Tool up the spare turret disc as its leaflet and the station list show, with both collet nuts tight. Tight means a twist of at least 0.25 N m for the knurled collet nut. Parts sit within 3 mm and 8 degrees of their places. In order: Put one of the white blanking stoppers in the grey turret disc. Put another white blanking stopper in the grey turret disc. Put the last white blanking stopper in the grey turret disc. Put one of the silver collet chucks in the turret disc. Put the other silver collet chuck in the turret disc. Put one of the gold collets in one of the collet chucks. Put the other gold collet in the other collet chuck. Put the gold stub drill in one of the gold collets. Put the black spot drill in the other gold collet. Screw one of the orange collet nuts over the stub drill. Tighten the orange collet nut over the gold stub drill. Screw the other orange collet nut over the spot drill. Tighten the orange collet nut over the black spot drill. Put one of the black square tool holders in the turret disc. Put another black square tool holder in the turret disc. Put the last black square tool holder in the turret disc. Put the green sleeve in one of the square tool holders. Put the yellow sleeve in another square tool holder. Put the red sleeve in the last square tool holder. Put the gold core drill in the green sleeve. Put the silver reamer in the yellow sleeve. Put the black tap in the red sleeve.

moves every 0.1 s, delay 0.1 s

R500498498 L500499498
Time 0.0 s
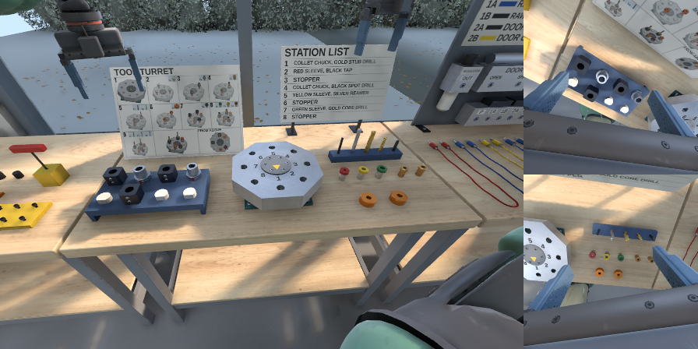C541 R577530414500600500591500542110e660492319 L411547384500600500591500542110e340509280

B498500494
B492500479
B484501461
L503496497 B480501450
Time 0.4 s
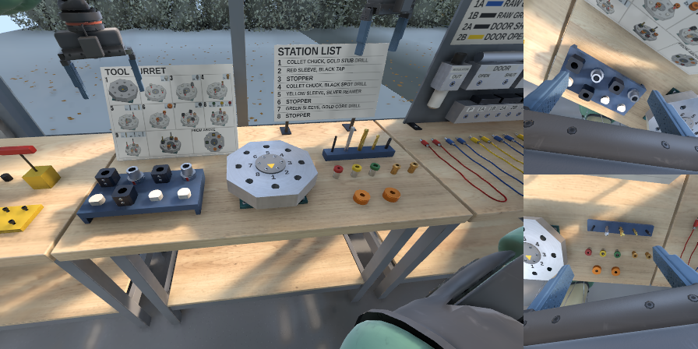C541 R578530414500600499591500542110e660492321 L412548384501600499591500542110e340509278

B479501448
R499498498 B483500458
B490500474
hold
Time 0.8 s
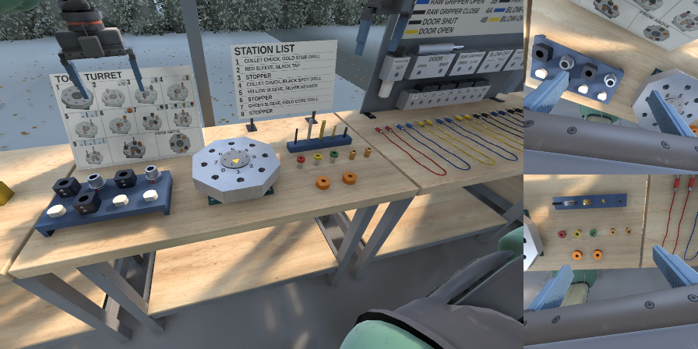C541 R577530414499600500591500542110e658492322 L411547384500600500591500542110e338509280

hold
L499499499
hold
hold
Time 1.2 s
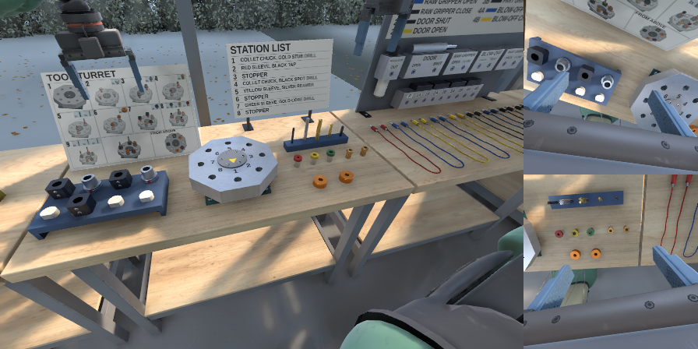C541 R577530414500600499591500542110e661491319 L411548384500600499591500542110e341510280

hold
hold
hold
hold
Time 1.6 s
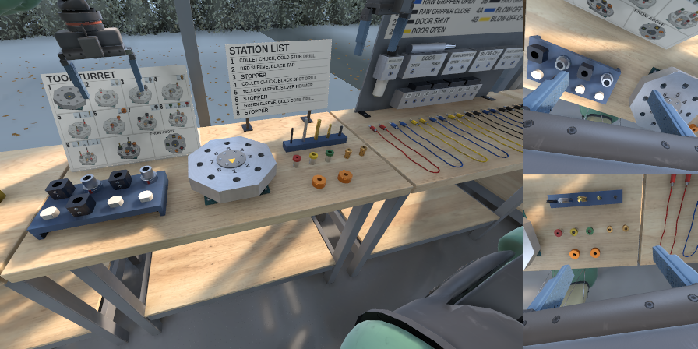C541 R577530414500600500591500542110e660492319 L411547384500600500591500542110e340509280

hold
L502501494500510500460
L503505490501521500460
L504509486501531500460
